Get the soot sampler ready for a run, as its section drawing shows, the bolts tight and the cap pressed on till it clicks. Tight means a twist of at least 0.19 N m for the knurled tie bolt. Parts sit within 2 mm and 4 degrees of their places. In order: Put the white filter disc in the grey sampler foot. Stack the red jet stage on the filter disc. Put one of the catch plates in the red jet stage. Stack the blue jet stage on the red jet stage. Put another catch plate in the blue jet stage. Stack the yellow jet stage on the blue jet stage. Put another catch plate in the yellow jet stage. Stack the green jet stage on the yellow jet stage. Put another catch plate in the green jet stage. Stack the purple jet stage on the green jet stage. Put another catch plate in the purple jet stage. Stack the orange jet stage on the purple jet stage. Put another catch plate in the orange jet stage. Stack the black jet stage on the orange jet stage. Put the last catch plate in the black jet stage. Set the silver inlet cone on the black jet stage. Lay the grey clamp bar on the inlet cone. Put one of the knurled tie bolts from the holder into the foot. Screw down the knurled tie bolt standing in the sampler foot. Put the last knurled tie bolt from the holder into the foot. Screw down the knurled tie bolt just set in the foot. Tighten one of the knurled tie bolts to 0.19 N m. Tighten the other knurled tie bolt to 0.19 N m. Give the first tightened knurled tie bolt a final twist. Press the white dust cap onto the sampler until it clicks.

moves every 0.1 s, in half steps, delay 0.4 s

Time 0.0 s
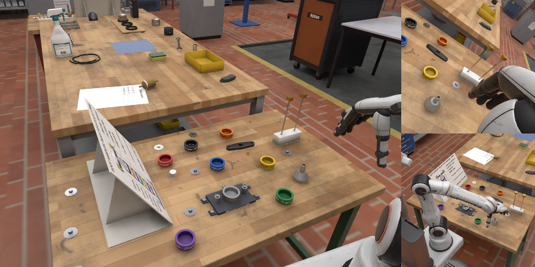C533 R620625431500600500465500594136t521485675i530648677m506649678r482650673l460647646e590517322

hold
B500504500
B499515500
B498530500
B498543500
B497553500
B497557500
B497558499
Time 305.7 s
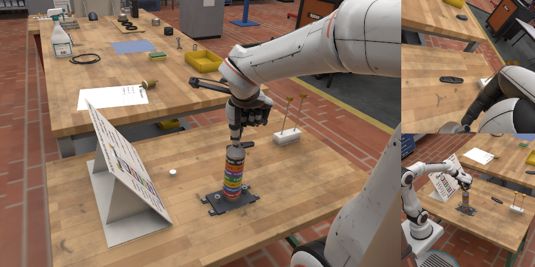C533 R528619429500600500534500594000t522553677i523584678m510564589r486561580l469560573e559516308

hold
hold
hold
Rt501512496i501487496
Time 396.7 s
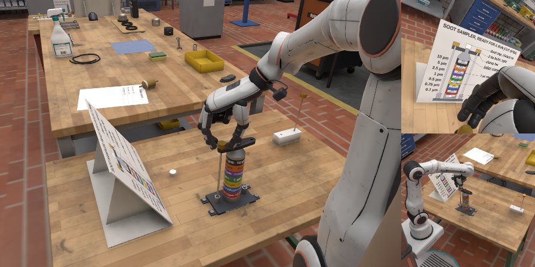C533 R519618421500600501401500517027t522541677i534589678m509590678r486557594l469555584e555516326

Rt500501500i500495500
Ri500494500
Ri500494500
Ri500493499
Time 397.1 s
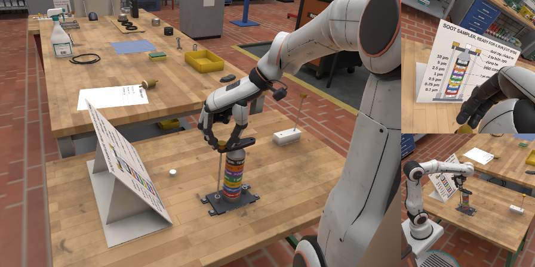C533 R519618421500600501401500517019t522546677i534584678m509590678r486557594l469555584e555516326

Rt500507499i499497499m500497499
Rt501516495i498494497m500492497r500501497l501501497
R502498499500504500500t502520494i498493497m500490496r500500496l501501496
R500498500500512500500i498492497r500500496
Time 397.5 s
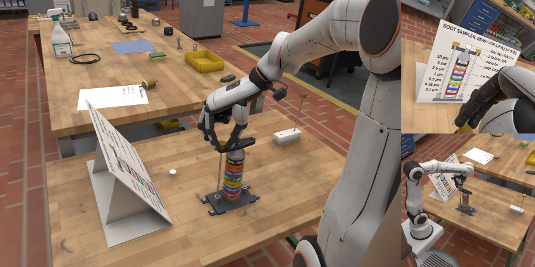C533 R519618421500600500401500517017t522546677i534578679m509590678r486557594l469555584e555516326

R500498500500522500500i498491497r500500496l501501496
R500498500500532500500t501519494m499489496r500500496
R500498500502536499500t501520494i498491497r500500496l501501497
R500498500502538499500t502523492i497490496m499488495r500501496l500501497
R501498502502538499500t502525492i497489496m499486495r500501496l500501497
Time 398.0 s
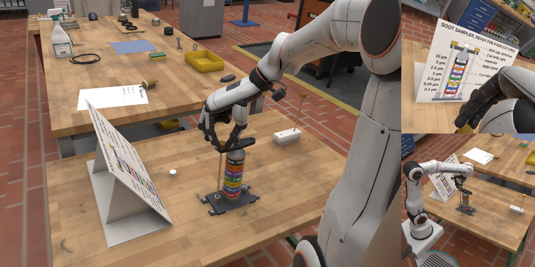C533 R519618421500600500402500521013t522549677i534577678m509589678r486557590l470556581e555516325

R501498502502538499500r499501496l500501497
R501498502503538501500r499501497l500501497
R501498502503538501500t502524491r499501497
R502498504502536499500
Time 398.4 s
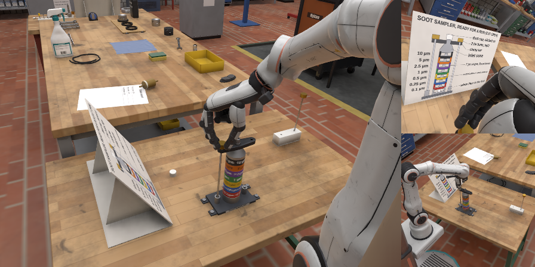C533 R518618421500600500411501545011t522550677i534576678m509589678r486557585l470558577e555516317

R502498504502538499500m500486494r500502499l500500499
R502498504502538499500
R504498503501538497500
R504498503501538497500r499502499
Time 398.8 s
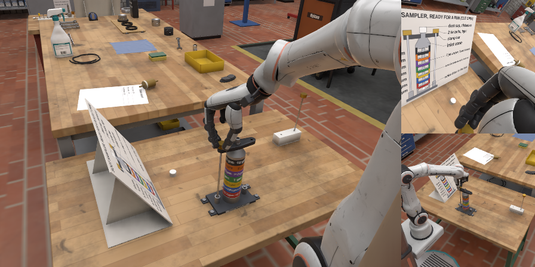C533 R517618421500600500427500569011t522550677i534576678m509589678r486558581l469559573e556516309

R504498503501536497500
R504498503501534497500
R504498503502534499500
R505498504502536499500
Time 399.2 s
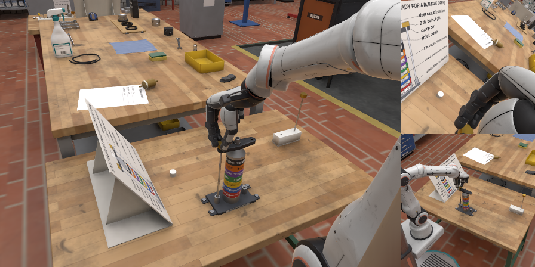C533 R516618421500600499450500587011t522550676i534576678m509589678r486560580l469559572e558517303

R506498503499536498500
R506498503499538498500
R506498503501538497500
R506498503500538496500
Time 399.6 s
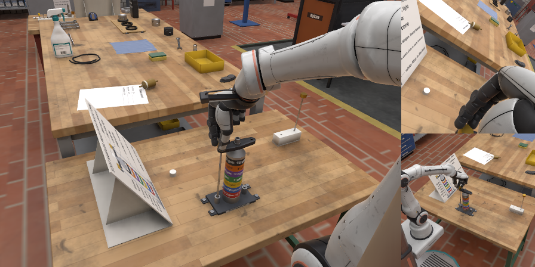C533 R516618422500600500475500597011t522550676i534576678m509589678r485561579l469559572e560517301

R506498503498538496500
R506498503499538498500
R508498502499538498500
R508498502499538498500
